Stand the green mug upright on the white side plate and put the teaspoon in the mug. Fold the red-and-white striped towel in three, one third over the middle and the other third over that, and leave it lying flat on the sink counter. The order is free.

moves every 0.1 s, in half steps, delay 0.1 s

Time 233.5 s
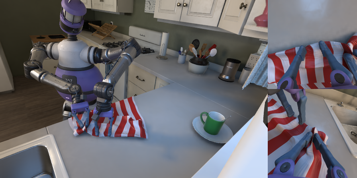C529 R449635388541543420411500454003e354595463 L473637380500597476400500498031e501553461

L503506499501500498497
hold
hold
hold
L503506499500500500490
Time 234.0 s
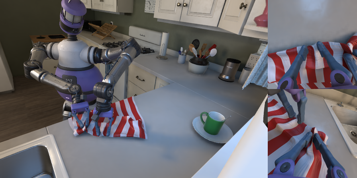C529 R449635388541543420411500454003e354595463 L473637380501597476400500498028e501553461

hold
L503506499500500500497
hold
L502506501500500500492
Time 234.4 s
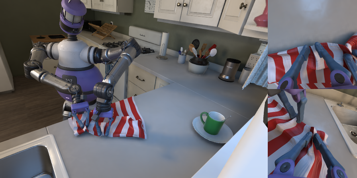C529 R449635388541543420411500454003e354595463 L473637379500597475400500498016e501553461

L503508499
hold
hold
hold
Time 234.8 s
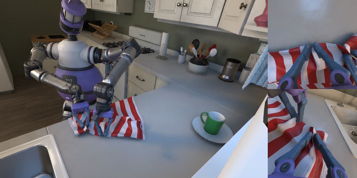C529 R449635388542543420411500454004e354596463 L473638379500597475400500498008e501553461

hold
L504508498
hold
L505510499
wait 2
R497502498499502502504 L504508498
R495500497499502502515 L504506498
R490500497500500500500 L505504496
R488500497500500500521 L505500496498502499495
